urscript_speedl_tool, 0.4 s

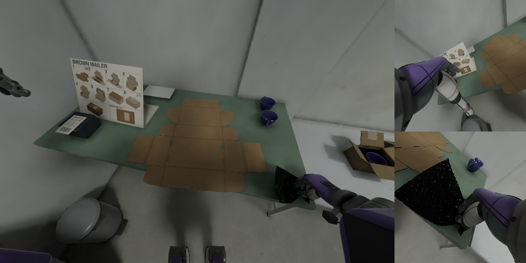R 390 532 141, 0 100 1, 7 -1 100, 0, tips 19 46 121, 21 62 126, 3 57 125, -12 56 122. L -345 147 164, 0 100 0, 0 0 -100, 96, tips 15 12 123, 21 -106 124, 4 -106 125, -13 -107 122. Base. Head 0 51. Camera 1370, 0 77 63, 100 0 0

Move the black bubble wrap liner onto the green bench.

speedl(in_tool([0.000, 0.000, 0.000, 0.00, 0.00, 0.00]), a=5) # right
rq_move(187) # right
set_thumb([-0.006, -0.050, 0.009]) # right
set_index([0.002, 0.030, 0.005]) # right
set_middle([0.001, 0.019, 0.003]) # right
set_ring([0.000, 0.010, 0.000]) # right
speedl(in_tool([0.000, 0.000, 0.000, 0.00, 0.00, 0.00]), a=5) # left
rq_move(0) # left
set_thumb([0.000, 0.000, 0.000]) # left
set_index([0.000, 0.000, 0.000]) # left
set_middle([0.000, 0.000, 0.000]) # left
set_ring([0.000, 0.000, 0.000]) # left
set_base([0.000, 0.000, 0.000])
set_head([0.00, 0.00])
